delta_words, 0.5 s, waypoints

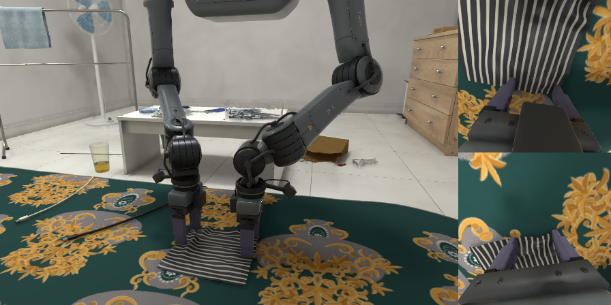R -109 423 708, -1 100 0, 35 0 94, 69. L 45 422 659, 0 100 0, 22 0 97, 78. Base. Camera 584, 0 29 96, 100 1 0

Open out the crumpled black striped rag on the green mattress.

R down 6 tipaway 0 open 3 L down 2 near 1 B500500500
